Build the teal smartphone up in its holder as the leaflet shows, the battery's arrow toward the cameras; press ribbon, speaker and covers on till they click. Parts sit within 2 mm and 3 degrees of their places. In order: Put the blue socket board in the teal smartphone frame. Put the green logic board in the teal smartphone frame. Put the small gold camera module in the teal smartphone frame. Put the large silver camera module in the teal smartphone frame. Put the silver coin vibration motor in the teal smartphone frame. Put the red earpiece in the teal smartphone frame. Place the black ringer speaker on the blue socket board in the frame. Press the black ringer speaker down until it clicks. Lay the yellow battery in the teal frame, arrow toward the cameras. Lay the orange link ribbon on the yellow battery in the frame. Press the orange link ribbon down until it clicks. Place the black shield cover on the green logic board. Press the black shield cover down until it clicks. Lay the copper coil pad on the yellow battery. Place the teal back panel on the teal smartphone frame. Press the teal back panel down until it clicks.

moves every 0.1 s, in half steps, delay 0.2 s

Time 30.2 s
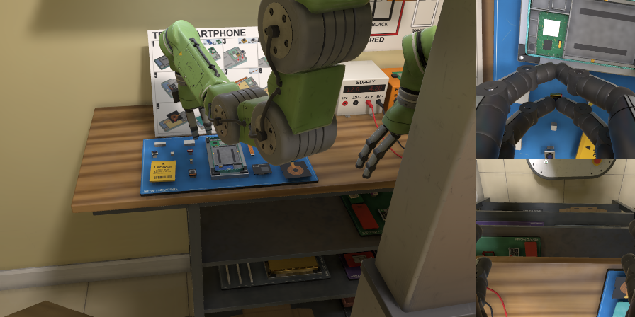C534 R587640448500600500402500482126t518426647i518574647m482574647r482426647e640605400 L488656510516599504521500402000t518505646i518494646m482493647r482508646e508606437

L568520513501508498500e524514502
L542520508501506498500
L518512501
L504502500
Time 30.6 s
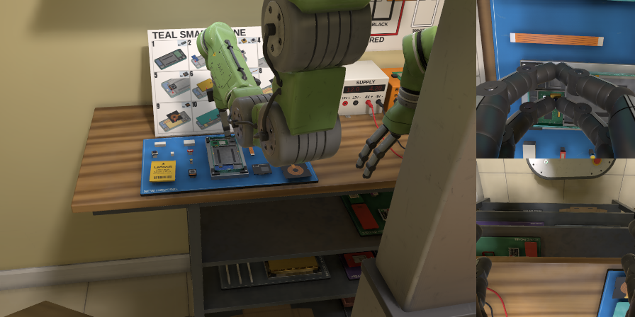C534 R587640448500600500402500482126t518426647i518574647m482574647r482426647e640605400 L503660513517599503514500401000t518505646i518494646m482493647r482508646e514609438

hold
hold
L499502497
L501508498
L501508498499500502500
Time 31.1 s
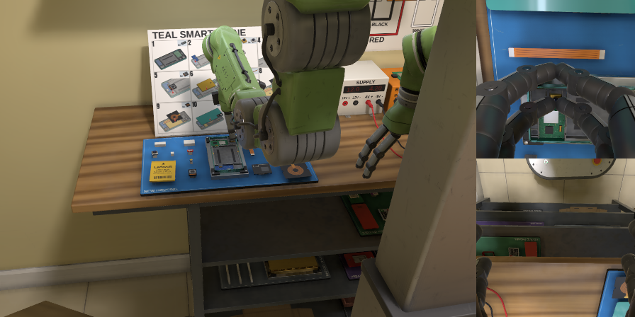C534 R587640448500600500402500482126t518426647i518574647m482574647r482426647e640605400 L504661513517598503514501401000t518505646i518494646m482493647r482508646e514609438

L501504498
hold
L501500498
hold
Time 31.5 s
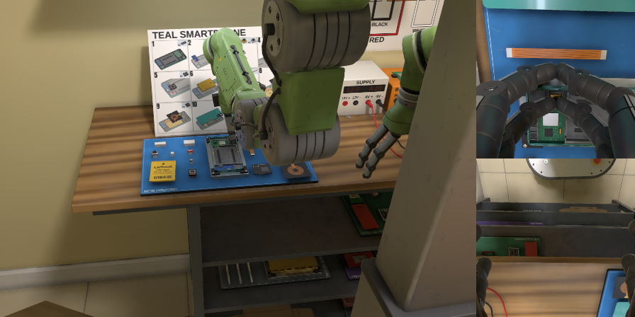C534 R587640448500600500402500482126t518426647i518574647m482574647r482426647e640605400 L504663513517599502514500401000t518505646i518494646m482493647r482508646e514609438

hold
Li500518491
Lt500493496i500512494m500514493r500486493
Lt500500499i500502498m500504497r500496497
Lt500506501i500495501m500497500r500502500
Lm500496500r500503500
Li500496501m500495501r500504501
L499496497m500497500
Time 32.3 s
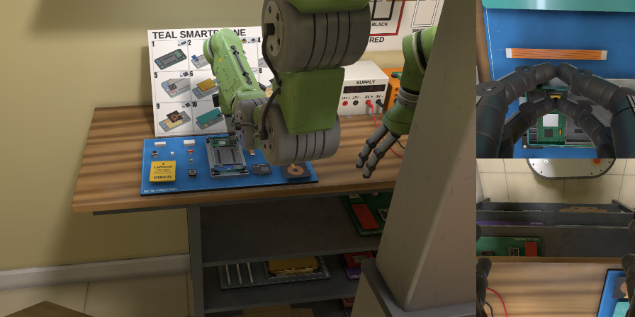C534 R587640448500600500402500482126t518426647i518574647m482574647r482426647e640605400 L504663513517599503514500401003t518510647i518491646m482490646r482510646e514609438

Lm500499500r500501500
L501494498i500499500
L501492498
L501492498
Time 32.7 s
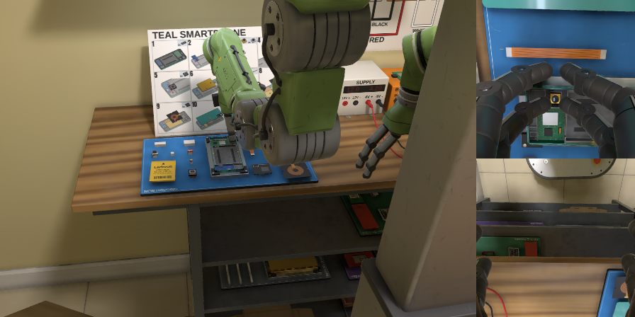C534 R587640448500600500402500482126t518426647i518574647m482574647r482426647e640605400 L503662513517599503514500401006t518511647i518489647m482488646r482511646e514609438

hold
hold
hold
L501490498t500503500i500498500m500498500r500502500
L499482497500498500500
